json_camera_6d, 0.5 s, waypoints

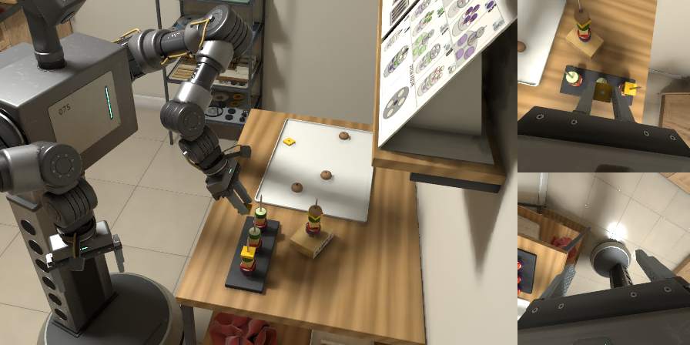R -346 212 1036, -3 77 63, -89 27 -36, 110. L -36 82 1279, 51 73 45, -21 62 -76, 31. Base. Camera 1053, 3 -77 -63
{"right": {"position": [-0.346, 0.212, 1.036], "rotation": [0.447, 0.577, -0.684, -0.894, 0.265, -0.361], "gripper": 0.110}, "left": {"position": [-0.036, 0.082, 1.279], "rotation": [0.835, -0.292, -0.467, -0.208, 0.618, -0.758], "gripper": 0.031}, "base": [0.000, 0.000, 0.000]}

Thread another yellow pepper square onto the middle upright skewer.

{"right": {"position": [-0.346, 0.212, 1.036], "rotation": [0.447, 0.577, -0.684, -0.894, 0.265, -0.361], "gripper": 0.110}, "left": {"position": [-0.023, 0.085, 1.279], "rotation": [0.834, -0.292, -0.467, -0.208, 0.618, -0.758], "gripper": 0.000}, "base": [0.000, 0.000, 0.000]}
